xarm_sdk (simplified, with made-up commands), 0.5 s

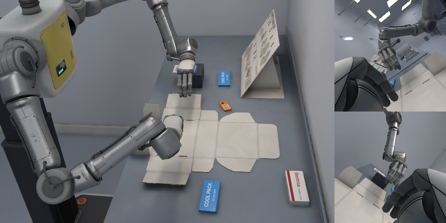R 533 -109 122, -1 52 -86, -1 86 52, 20, tips 16 32 134, 25 69 135, 6 69 135, -11 69 131. L 532 172 124, 5 -52 -85, -7 85 -52, 20, tips 16 -33 135, 25 -68 135, 6 -69 136, -11 -69 131. Base. Camera 771 -1215 988, -18 81 -56, 98 17 -8
right.set_servo_cartesian([532.6, -108.8, 121.9, 148.9, -0.1, -179.3])
right.set_gripper_position(167)
right.move_thumb(15.5, 32.2, 134.4)
right.move_index(24.7, 69.0, 135.2)
right.move_middle(6.3, 68.6, 135.2)
right.move_ring(-11.2, 69.3, 131.4)
left.set_servo_cartesian([532.4, 172.3, 123.7, -148.7, 0.3, -175.4])
left.set_gripper_position(163)
left.move_thumb(15.5, -32.5, 134.8)
left.move_index(24.8, -68.4, 135.1)
left.move_middle(6.3, -68.9, 135.6)
left.move_ring(-11.2, -69.4, 131.3)
base.move(0.0, 0.0, 0.0)

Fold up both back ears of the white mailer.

right.set_servo_cartesian([626.5, -164.3, 93.8, 149.4, -0.1, -179.3])
right.set_gripper_position(166)
right.move_thumb(15.7, 32.2, 134.4)
right.move_middle(6.3, 68.6, 135.5)
right.move_ring(-11.2, 69.6, 131.4)
left.set_servo_cartesian([624.0, 229.0, 94.9, -149.0, 0.1, -178.3])
left.move_thumb(15.5, -33.3, 134.0)
left.move_index(24.8, -68.5, 135.2)
left.move_middle(6.3, -68.8, 135.9)
left.move_ring(-11.2, -69.7, 131.4)
base.move(0.0, -0.1, 0.0)
